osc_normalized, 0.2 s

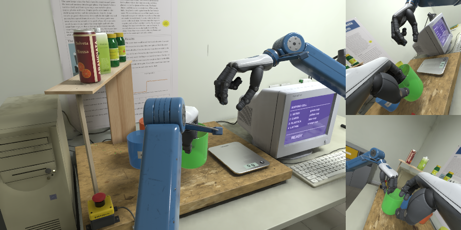R 695 84 291, -6 41 -91, 30 88 38, 39, tips 21 36 177, 34 97 178, 9 96 178, -14 57 94, -30 55 85. L 666 264 178, 31 -22 -92, -76 53 -38, 0, tips 22 -55 176, 34 -76 177, 9 -74 178, -14 -61 80, -31 -59 72. Camera 51 577 542, 86 -37 -35, -39 -92 -1

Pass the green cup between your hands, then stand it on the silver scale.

[0.008, 0.033, -0.081, -0.103, -0.138, 0.130, 0.43, 0.000, 0.000, 0.000, 0.000, 0.000, 0.000, 0.000, 0.000, 0.000, 0.000, 0.000, 0.000, 0.000, 0.000, 0.000, 0.002, -0.128, 0.036, 0.008, 0.000, -0.231, 1.00, 0.000, 0.000, 0.000, 0.000, 0.000, 0.000, 0.000, 0.000, 0.000, 0.000, 0.000, 0.000, 0.000, 0.000, 0.000]
